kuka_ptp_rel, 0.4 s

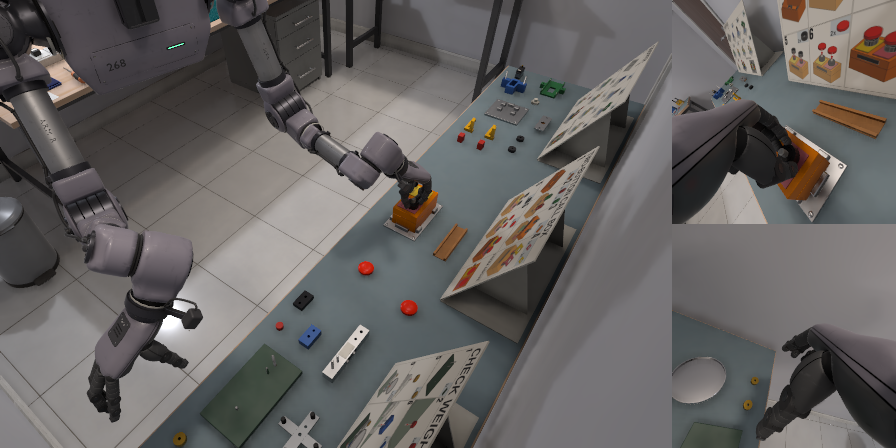R joints 28 1 97 141 111 -110, 562 -289 1039, 11 -1 -99, 5 -100 2, 96, tips 15 -12 123, 26 105 124, 5 106 125, -16 106 122, -40 102 103. L joints 3 12 89 -24 -86 82, 426 448 885, 0 -1 -100, -15 -99 1, 24, tips 15 -29 124, 22 -67 125, 5 -67 125, -11 -40 61, -27 -38 55. Torso joints 576. Base. Camera 988 -228 1720, -55 41 -73, 62 79 -2

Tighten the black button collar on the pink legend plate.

R: PTP_REL {A1 0.04, A2 0.06, A3 -0.03, A4 0.04, A5 0.00, A6 -0.01}
L: PTP_REL {A1 -12.08, A2 12.76, A3 10.39, A4 25.78, A5 24.88, A6 -39.09}
L: GRIP(8.5)
L: SET_thumb({thumb_x -1.4, thumb_y 5.8, thumb_z 2.6})
L: SET_index({index_x -0.1, index_y -3.1, index_z 0.7})
L: SET_middle({middle_x 0.0, middle_y -2.6, middle_z 1.1})
L: SET_ring({ring_x -0.1, ring_y -1.1, ring_z -2.7})
L: SET_little({little_x -0.1, little_y -1.1, little_z -2.3})
